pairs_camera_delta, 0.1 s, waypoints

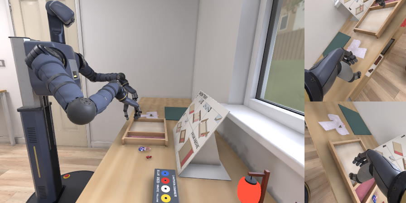R -127 96 931, -2 97 24, 84 -11 52, 34, tips 15 22 124, 21 71 126, 4 71 126, -13 72 122, -27 74 110. L -182 1 1269, -3 97 24, -89 -13 44, 34, tips 14 -22 124, 21 -71 125, 4 -71 125, -13 -72 122, -28 -74 109. Base. Camera 408, 2 -97 -24

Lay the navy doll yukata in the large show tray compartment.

R: position x=+33 y=-4 z=+59 rotation rx=-0.1 ry=+0.2 rz=-0.1 grip=+1 thumb thumb_x=+0 thumb_y=+0 thumb_z=+0 index index_x=+0 index_y=+0 index_z=+0 middle middle_x=+0 middle_y=+0 middle_z=+0 ring ring_x=+0 ring_y=+0 ring_z=+0 | L: position x=+56 y=+6 z=+9 rotation rx=+0.0 ry=+0.3 rz=+0.1 grip=-1 thumb thumb_x=+0 thumb_y=+0 thumb_z=+0 index index_x=+1 index_y=+0 index_z=+0 middle middle_x=+0 middle_y=+0 middle_z=+0 ring ring_x=+0 ring_y=+1 ring_z=+0 little little_x=+0 little_y=+0 little_z=+0 | base forward=+0 left=+0 turn_left=+0.0
